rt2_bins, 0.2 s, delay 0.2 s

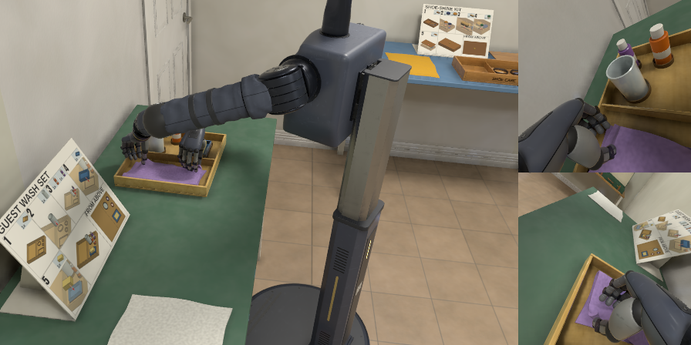R 474 44 47, -1 0 -100, -29 96 0, 28, tips 15 25 125, 21 68 126, 4 68 125, -12 68 122, -28 70 109. L 661 127 48, 0 0 -100, -93 36 0, 26, tips 15 -26 124, 21 -68 125, 4 -67 126, -13 -67 122, -28 -69 109. Base. Camera -427 1195 975, 41 -73 -54, -85 -52 6

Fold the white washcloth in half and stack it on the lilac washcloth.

0 128 128 133 128 128 128 139 128 122 128 128 134 128 128 134 128 128 134 128 128 134 128 128 128 132 128 128 128 139 128 134 128 128 122 128 128 122 128 128 122 128 128 122 128 128 128 128
